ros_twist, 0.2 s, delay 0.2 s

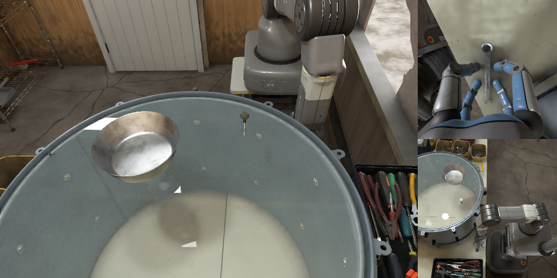R 320 50 12, 0 0 -100, 54 -84 0, 35, tips 0 -24 123, 24 0 123, 0 24 123, -24 0 123. Camera 822 -83 751, -68 -13 -72, -11 99 -8

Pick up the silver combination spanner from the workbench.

twist: {linear: {x: 0.000, y: 0.000, z: 0.000}, angular: {x: 0.00, y: 0.00, z: 0.00}}
gripper: {position: 0.019}
thumb: {thumb_x: 0.000, thumb_y: 0.055, thumb_z: 0.000}
index: {index_x: -0.056, index_y: 0.000, index_z: -0.001}
middle: {middle_x: 0.000, middle_y: -0.056, middle_z: -0.001}
ring: {ring_x: 0.060, ring_y: 0.000, ring_z: -0.001}
